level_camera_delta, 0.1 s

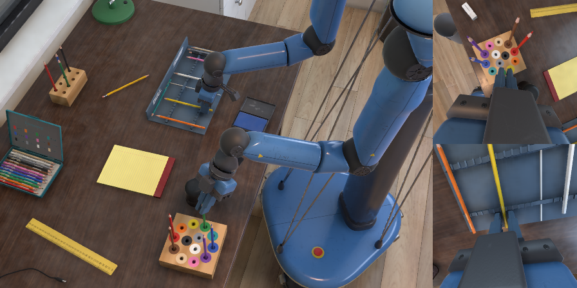R -65 1331 1092, -17 98 6, 33 0 94, 17. L -62 1197 638, -38 87 -33, -65 0 76, 6. Base. Camera 1357, -2 82 58, 100 2 0

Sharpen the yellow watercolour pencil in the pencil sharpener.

R500500500500500500484 L500501500500500500494 B500500500
